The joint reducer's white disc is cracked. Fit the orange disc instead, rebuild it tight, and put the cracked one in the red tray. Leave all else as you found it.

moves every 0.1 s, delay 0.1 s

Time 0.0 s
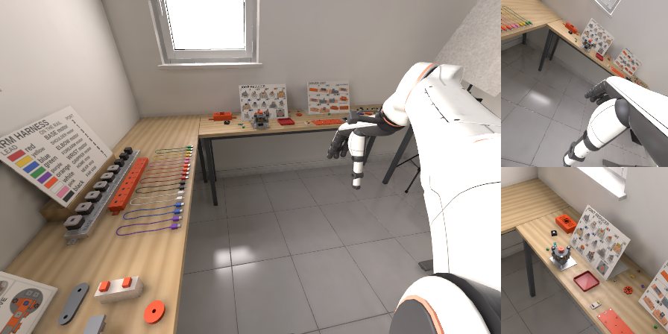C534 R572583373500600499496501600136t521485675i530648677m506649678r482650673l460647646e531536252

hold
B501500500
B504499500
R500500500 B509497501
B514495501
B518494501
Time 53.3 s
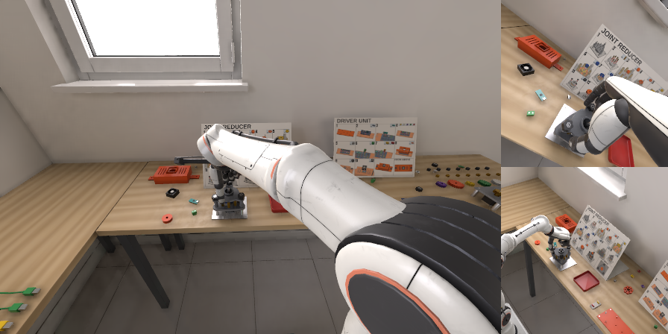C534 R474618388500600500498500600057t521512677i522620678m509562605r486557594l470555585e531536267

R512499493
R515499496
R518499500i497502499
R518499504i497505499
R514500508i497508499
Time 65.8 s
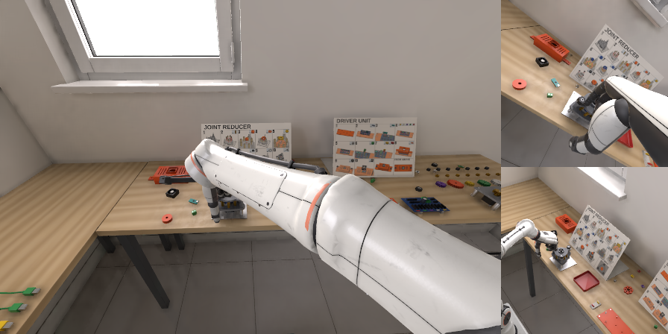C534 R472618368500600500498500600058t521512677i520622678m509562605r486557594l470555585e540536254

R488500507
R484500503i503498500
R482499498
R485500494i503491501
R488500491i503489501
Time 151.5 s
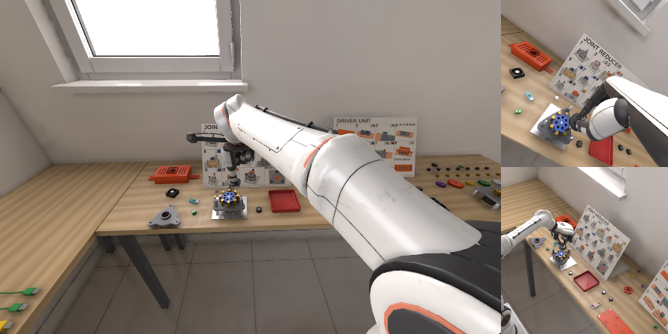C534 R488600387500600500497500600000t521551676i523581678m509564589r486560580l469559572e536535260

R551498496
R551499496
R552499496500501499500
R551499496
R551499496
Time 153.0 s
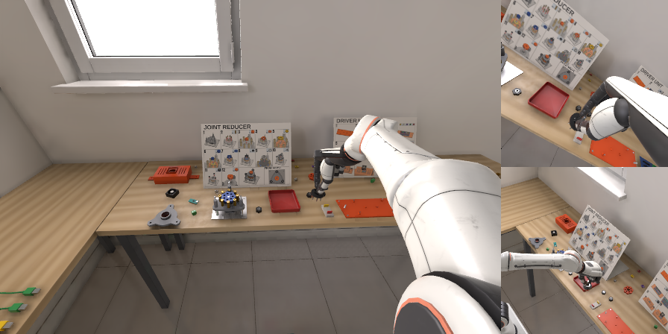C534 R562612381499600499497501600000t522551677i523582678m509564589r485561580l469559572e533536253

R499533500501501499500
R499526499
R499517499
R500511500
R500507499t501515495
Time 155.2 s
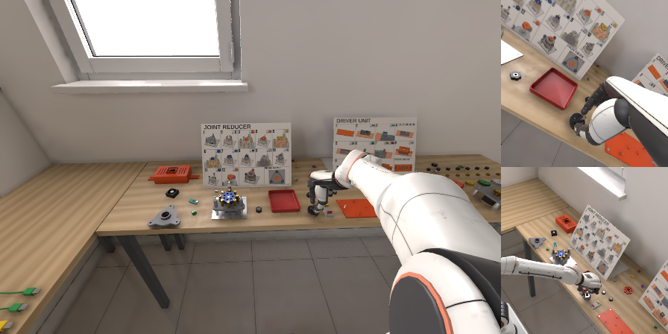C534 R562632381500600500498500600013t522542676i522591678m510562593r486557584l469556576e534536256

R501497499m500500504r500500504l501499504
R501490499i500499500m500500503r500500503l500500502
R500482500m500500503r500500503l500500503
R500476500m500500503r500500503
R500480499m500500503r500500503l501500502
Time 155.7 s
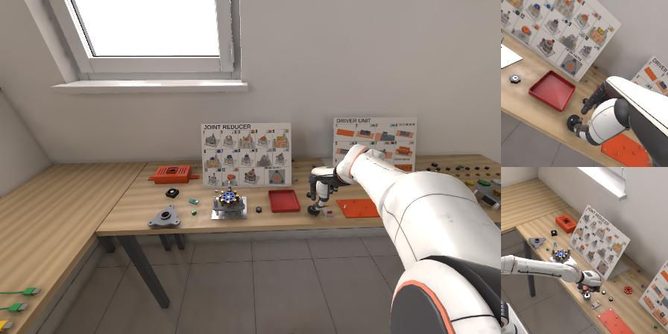C534 R562626381500600500498500600014t522541677i522592678m509562601r486557591l469555583e534536255

R500490500m500500503
R500498500m499500503r500500502
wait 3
Rt499500500
R499500500
hold
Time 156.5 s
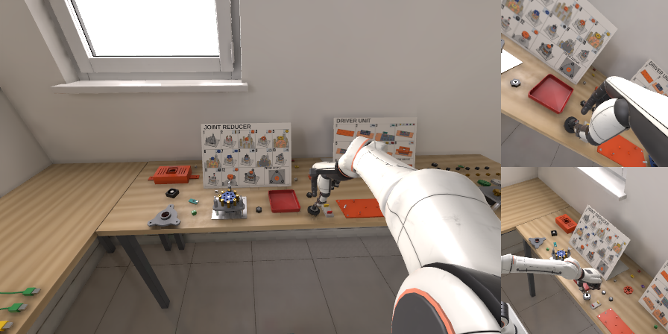C534 R562622381500600500498500600014t521541677i522591678m509561605r486557594l470555584e533536254

hold
hold
R500486499t500494500i499506500
R497473500500499500500t500489500i499511500
R485469501500498500500t500484500i499516500
R470476502500496500500t501486500i500515500
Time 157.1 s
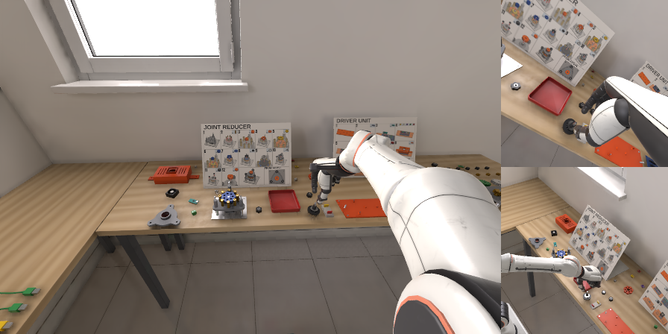C534 R561617381500600500497500600022t521536677i521596678m508562605r486557594l470555584e533536253

R458487503500494500500t500491500i500509500
R452495504500493500500
R450500503500493500500t500498500
R449500503500493501500
R448500503500493502500
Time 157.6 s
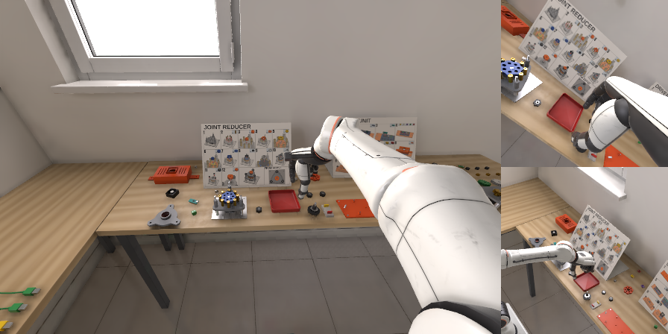C534 R539610383501600500487500599043t521522677i521611678m508562605r486557594l470555584e534536249

R449500504500493502500
R449500503500493501500
R448500503500492501500
R449500503500492502500
R450500504501493502500
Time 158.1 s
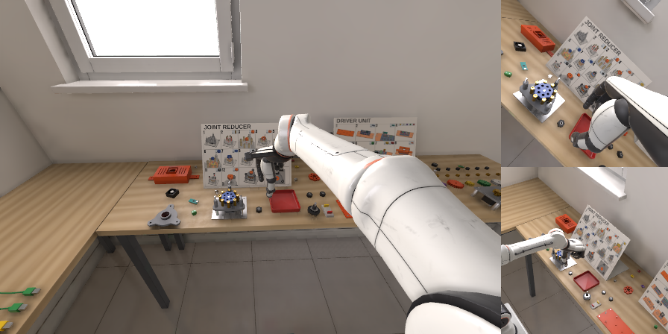C534 R510610385501600499473501596043t521522677i521611678m508562605r486557594l470555584e536536254

R449500504501493502500
R452501503500493501500
R457504502500494501500
R466508502500496502500
R481514501501497502500
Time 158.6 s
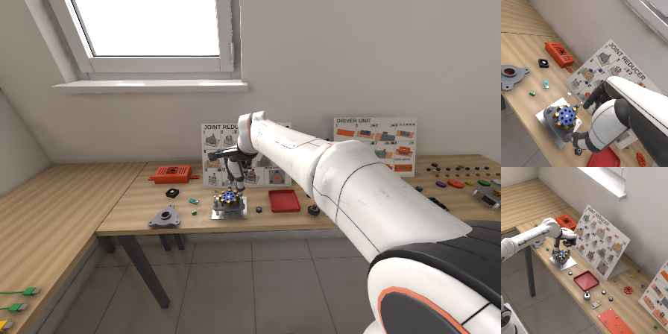C534 R484611387502600499461501592043t521522677i521611678m508562605r486557594l470555584e535536263

R495517500501499502500
R501512500
hold
hold
hold
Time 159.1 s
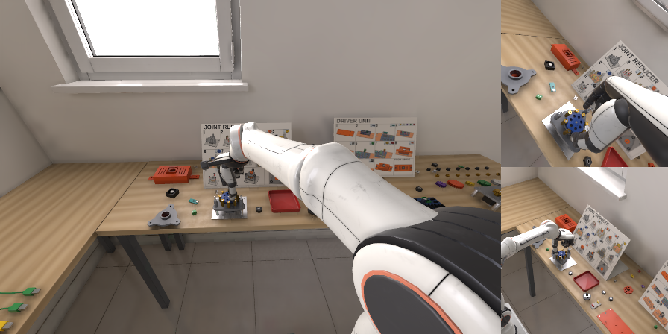C534 R479617388500600500459500591043t521522677i521611678m508562605r486557594l470555584e534536265

hold
hold
R502499499
hold
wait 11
R500506500
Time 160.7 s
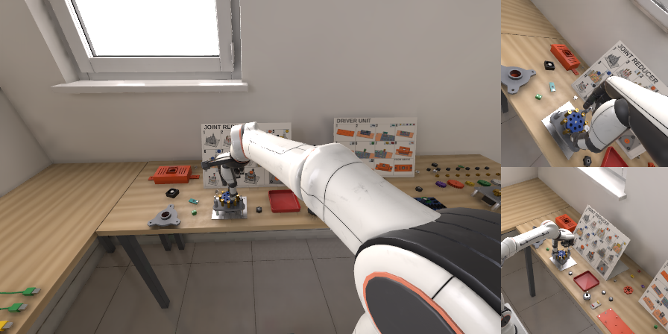C534 R479617388500600500459500591043t521522677i521611678m508562605r486557594l470555584e534536265

R500513500
R500515500
R501512500
R501510499
R501507499
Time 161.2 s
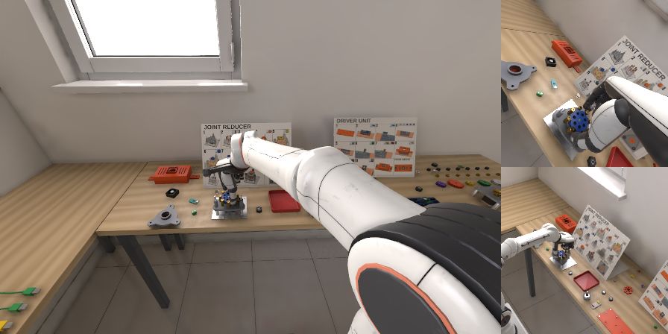C534 R479623388500600500459500591043t521522677i521611678m508562605r486557594l470555584e533536267

R501505499
R501502500
R501501500
hold
hold
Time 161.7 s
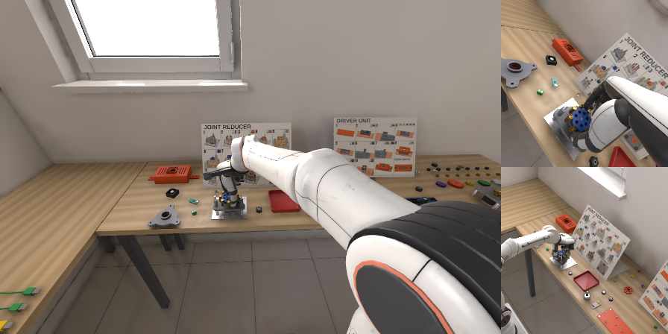C534 R479626388500600500459500591043t521522677i521611678m508562605r486557594l470555584e533536267

hold
Rt500506500i500495500
hold
Rt500506500i500495500
Rt499500500i500494500
Rt500499500
Ri500499500
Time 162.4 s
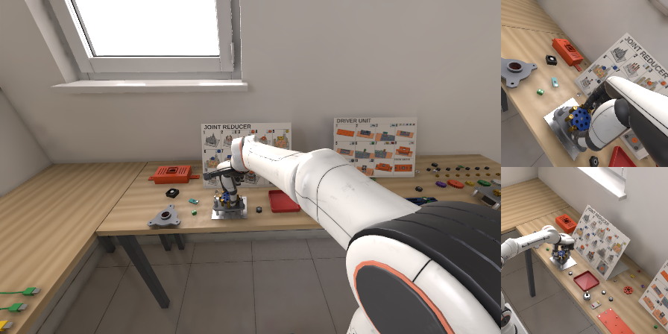C534 R479626388500600500459500591036t522526677i522606678m508562605r486557594l470555584e533536267

Rt500506499i500497499r500500499
Rt500510499i500493499m501500496r500501496l500501497
Rt501514498i501488498m501500495r500500496l501500496
Ri501488498r500500496l501501496
Rt500513498i501487498m500500495r500500496l501501496
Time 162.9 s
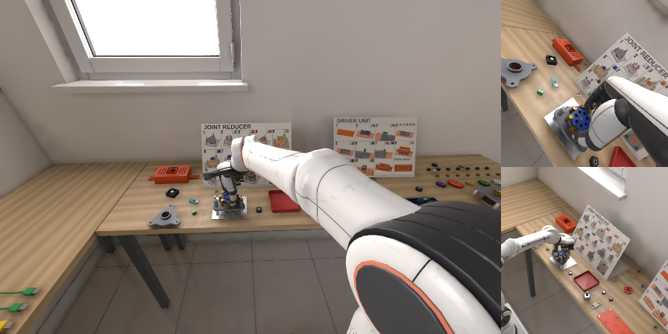C534 R479626388500600500459500591033t522528677i522603678m509562602r486557591l470556582e533536267

Rm500500496r500500496
Rm500500496r500501496l500501497
Rt501513498m500500496r500501496l500501497
hold
R501498499m500500496r500501496l500501497
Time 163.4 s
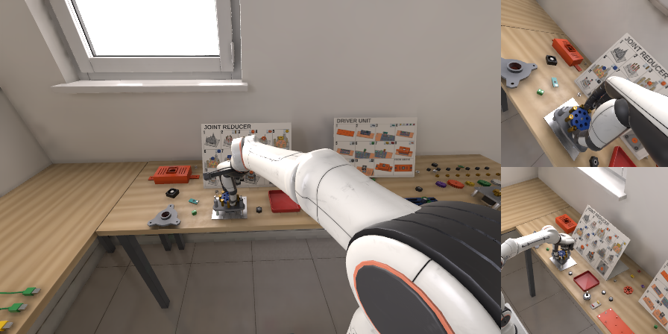C534 R479626388500600500459500591032t521528677i521603678m509562595r486558585l470558576e533536267

R501496499m500501496l500501497
R501494499
R501493499m500502498r499502498
R501493500
R501492500
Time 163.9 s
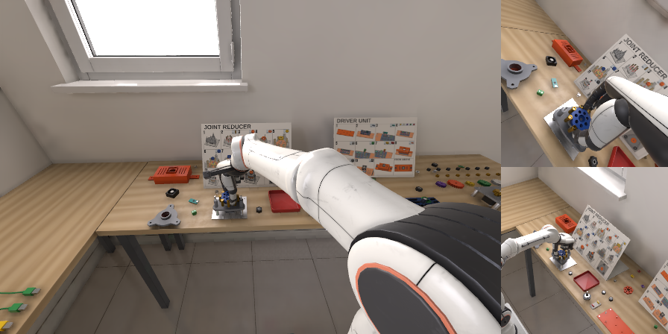C534 R479624388500600500459500591033t521529677i521603678m509563590r486559581l469559573e533536266

R501491499
R501490499
R500489499
R500487499
R501489499
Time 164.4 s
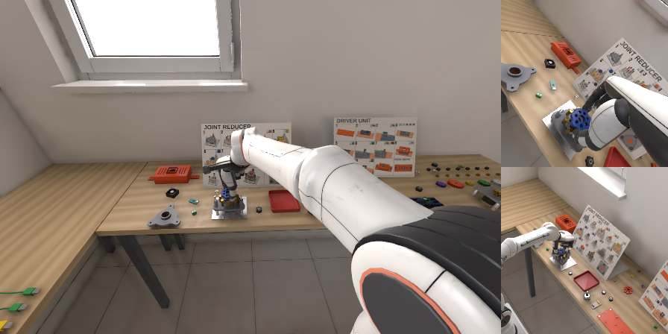C534 R479620388500600500459500591033t521529677i521603678m509564589r486560580l469559573e534536266

R501495500
hold
hold
R501499499
hold
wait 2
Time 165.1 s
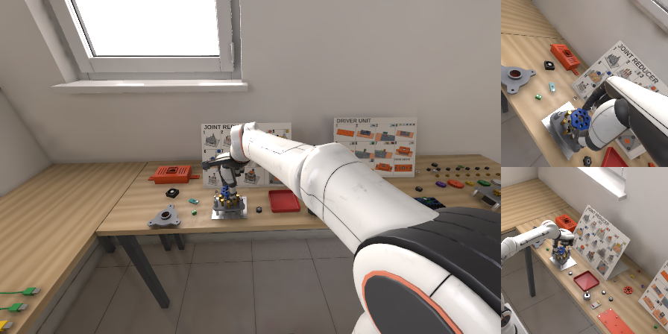C534 R479617388500600500459500591033t521529677i521603678m509564589r486560580l469559573e534536265

hold
R498487499
R492477498
R477480494
R461493491499501500500
R454499490499502500500
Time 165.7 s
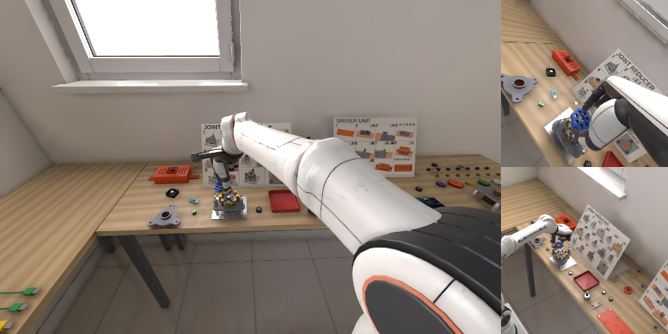C534 R472610387500600500460500592033t521529677i521603678m509564589r486560580l469559573e533536265

R452499489500502500500
R451499489501502500500
R452499489500502501500
R452500489500502501500
R452500489500502501500
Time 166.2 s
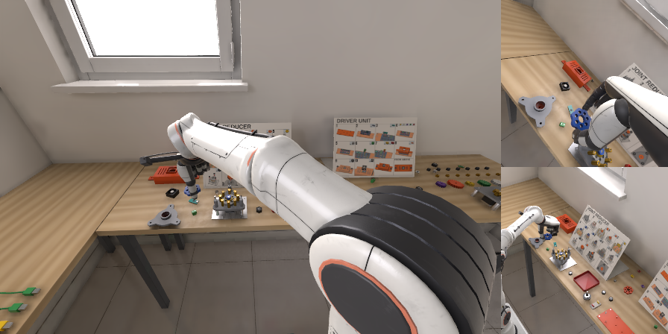C534 R445610382500600500464500593033t521529677i521603678m509564589r486560580l469559573e527537272

R453500489
R455501490500501501500
R464511492500501501500
R476522494500501501500
R488526497
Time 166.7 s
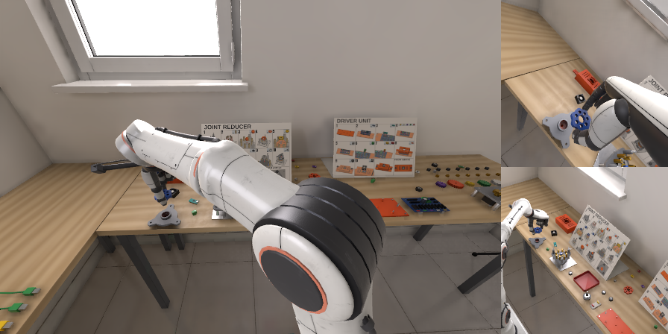C534 R422614377501600500467500594033t521529677i521603678m509564589r486560580l469559573e515540279

R497523498
R502513499
hold
hold
hold
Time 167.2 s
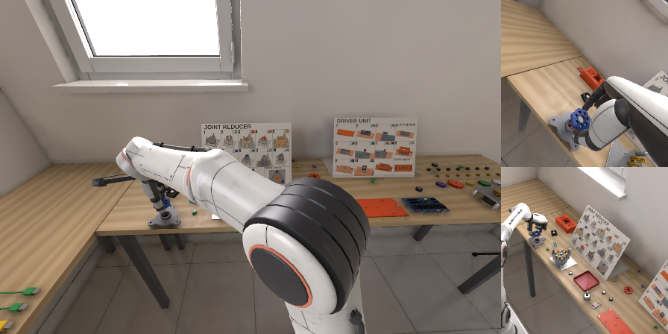C534 R420622377500600500467500594033t521529677i521603678m509564589r486560580l469559573e512541281

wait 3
R501509499500500501500
R501519499501500502500
R501522499501500502500
R502517498501500502500
R502512498
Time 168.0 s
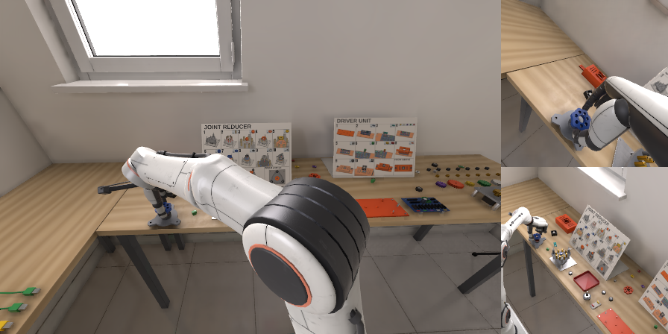C534 R420629377498600501467499594033t521529677i521603678m509564589r486560580l469559573e512541281

R501508499
R501505500
R501503499
R501502499
hold
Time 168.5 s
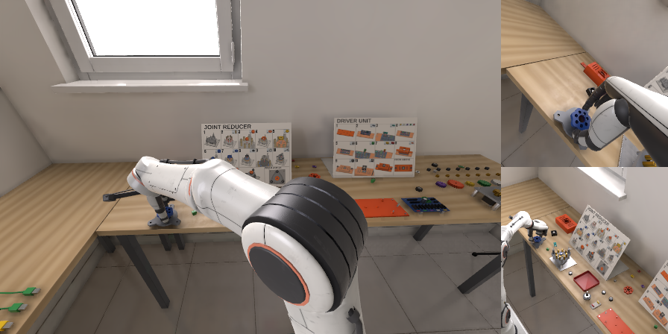C534 R420634376497600501467498594033t521529677i521603678m509564589r486560580l469559573e512541281

R501500500
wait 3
Rt500506499i501493499
Rt500499500i500499500
Ri500501500
Rt500499500i500502500
Rt500498500i500502500
Rt500497500i500503500
Rt500495500i500506500m500499506r500500504l500499502
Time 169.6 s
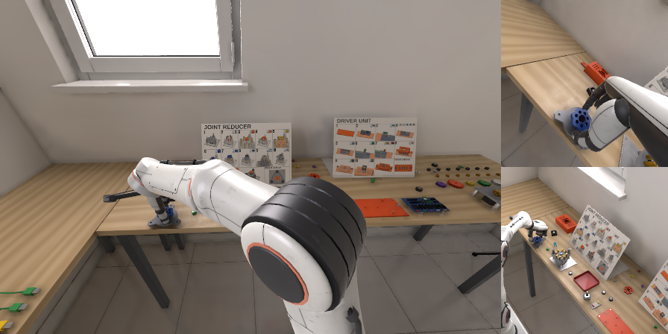C534 R420634376497600501467498594037t521527677i521605678m509564589r486560580l469559573e512541281

Rt500497500i500505500m500499508r500498505l501497508
Rm500500508r500496507l500499506
Rm500500508r500498508l500499503
R501496499m499499507l500500502
R501492499m499499506r500501505l501500502
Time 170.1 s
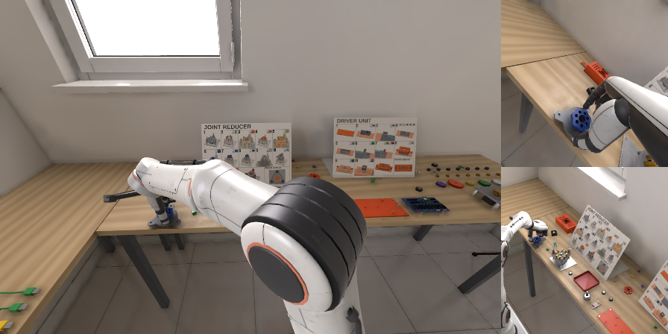C534 R420634376497600501467498594043t521523677i521610678m509563599r486556588l469557579e512541281

R500485499r500500503l501500502
R500478499l501500502
R501480500i500499500r500500501l500500502
Rr500500501l500500502
R501498500
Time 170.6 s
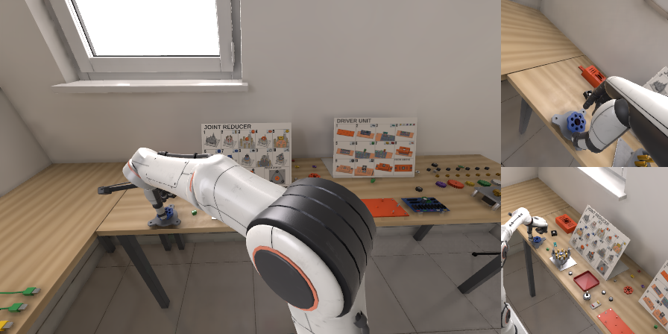C534 R420627376497600501467498594043t521522677i521611678m508562605r486557593l470557582e513541280

Rl501499501
Rl501499501
Rt500499500i500502500
Rt500491502i499511502
Rt500478502i500524501
Rt500468499i500528499
Rt500472497i501526496
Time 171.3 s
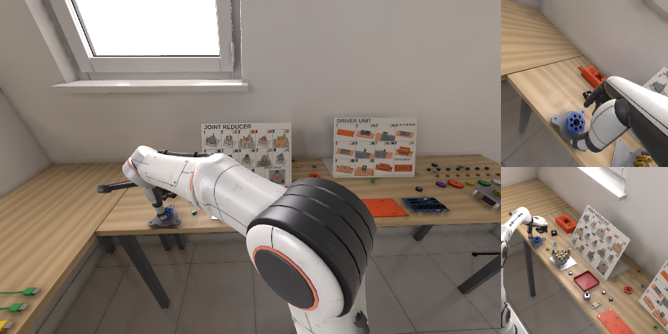C534 R420626376497600501467498594059t521512678i521623680m508562605r486557594l470556584e513541280

Rl500500501
hold
hold
hold
R501484499t501510502i500495502
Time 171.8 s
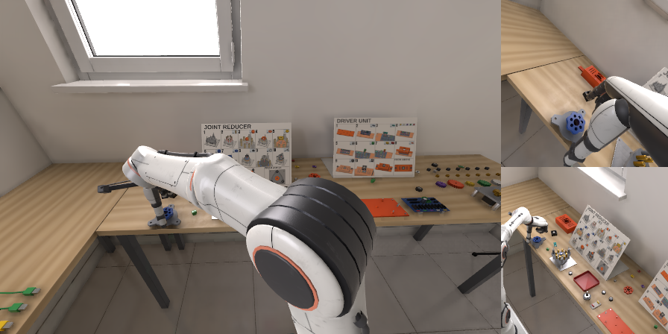C534 R420626376497600501467498594099t521485675i521648676m508562605r486557594l470556585e513541280

R503469500t501515502i500489502
R512461502t500515501
R524465504500499500500t500510499i500490500
R539476508500498499500t500509499i500489499
R549492510t500511500i500489500
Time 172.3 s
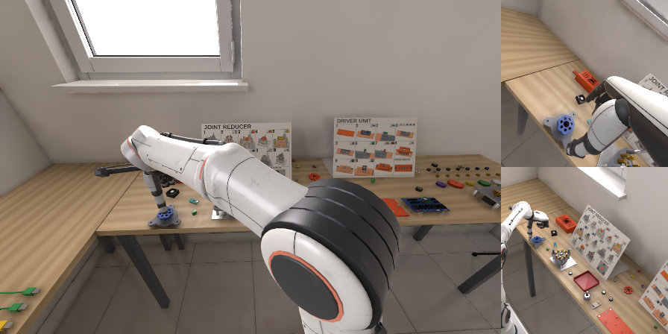C534 R425612377497600502467498594076t522502677i522636678m508562605r486557594l470556585e518539277

R553499511499498499500t500514500i500488500
R553499510499498499500t500512500i500487500
R555499511500498499500t500509497i500488499
R555499511500498499500t500508493i500488491
R555499510500498498500t500506498i500494500r500500499l500500499
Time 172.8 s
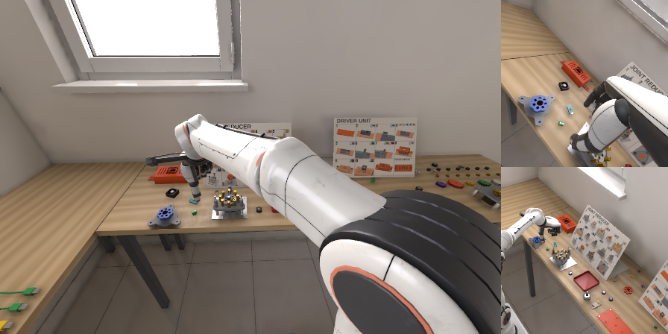C534 R453610383498600501463499593048t522519676i522615678m508562605r486557594l470556585e530536269

R553500510t500516501i501484501m501500497r500501497l500500497
R545507509500499499500t500496504i500499496m500500501r500501500l501500500
R534515506499499499500t500494501m500500501r500500501l501500501
R518520503t500494494i499508494
R506520501t500509497i500496501m500500499r500500499l500500499
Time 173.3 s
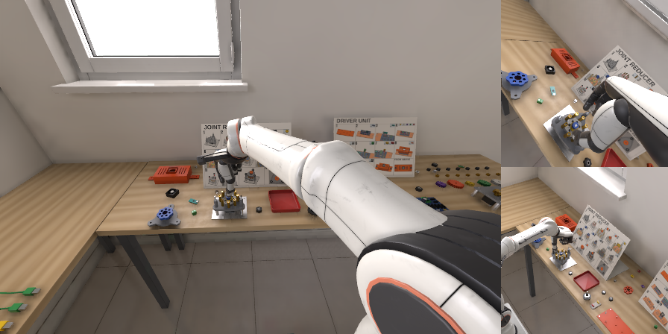C534 R478614387499600500459500591038t522524676i522605670m509562605r486558593l470556584e534536264

R500513499t502523496i502481498m500499495r500500496l500500496
R500504499t500495504i500502499m500500501r500500501l500500501
Rt499490499i499508499m500500502r500500502l500500502
Rt497488496
Rt498498494
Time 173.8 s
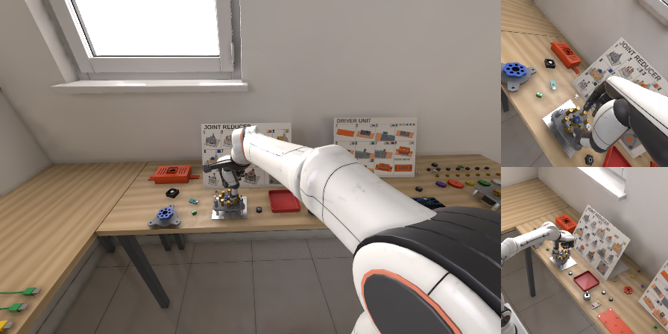C534 R480620388500600499460500591035t522527674i522604669m509562605r486557594l470556584e534536265

Rt500500497i500501500
hold
hold
R501504500
R501509500
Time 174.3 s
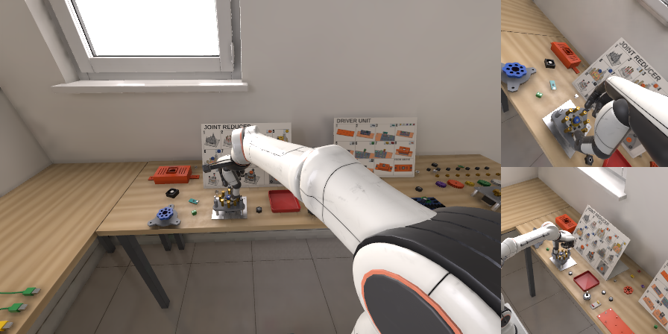C534 R479619388500600500460500591039t521525668i521608669m509562605r486557594l470556585e534536265

R500511500
R500510499
R501509499
R501508500501500500500
R501505500
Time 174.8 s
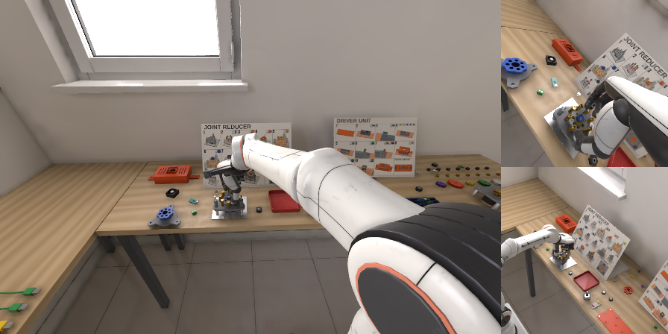C534 R479625388500600499460500591039t521525668i521608669m509562605r486557594l470556585e533536267

R501502499
hold
hold
R501505499
R501510499
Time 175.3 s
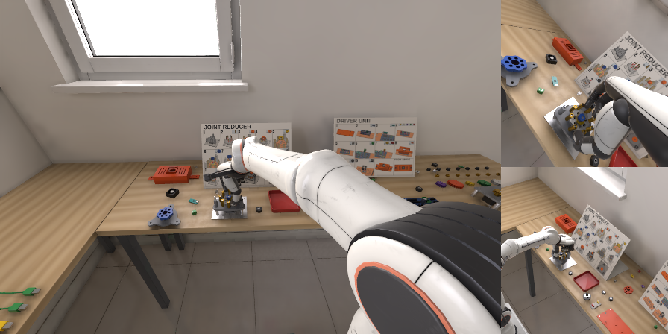C534 R479627388500600500459500591039t521525668i521609669m509562605r486557594l470556585e533536267

R501511500
R501513499
R501513499
Rm500502502
R501506502
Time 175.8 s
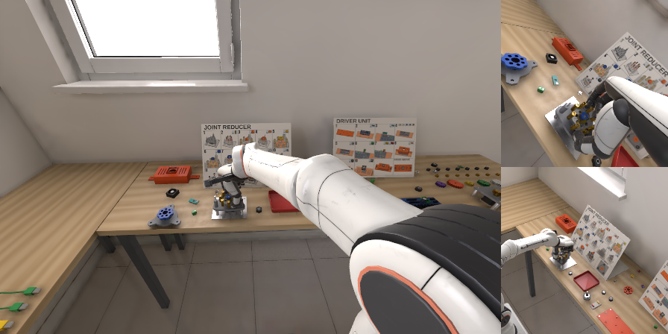C534 R479630388500600503459497591038t521525668i522609669m509560603r486557594l470556585e533536267

hold
Rt501501496i500496495
Rt502504491i501495491m500502502
R501506503t502504491i501495491
Rt501504491i501495492
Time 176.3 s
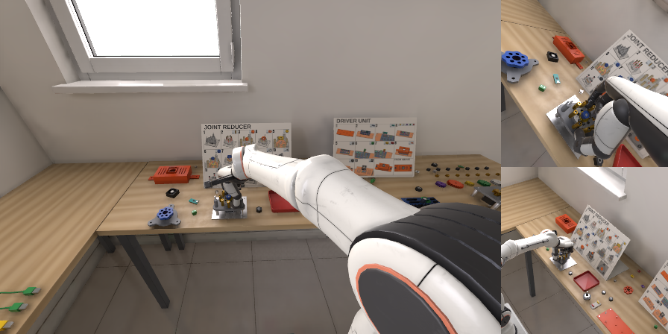C534 R479631388500600502459498591033t522528662i522606663m509560603r486557594l470556585e533536267

Rt501504495i501494495
Rt500500501i501494497
Rt500498504i501494499
Rt500499503i500499500
Rt500507499i501493498m500502501r500500498l501500498
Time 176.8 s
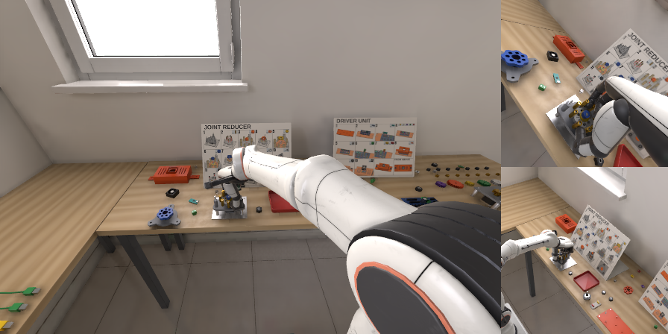C534 R479631388500600502459498591030t522529659i523602658m509560603r486557594l470556585e533536267

Rt502518494i503484494m500502498r500500496l501500496
Rt503528490i505475489m500501496r500500496
Rt503529489i505472487m501500495r500500496l501501496
Rt503528490m501500496r500500496l501501496
Rm500500496r500500496
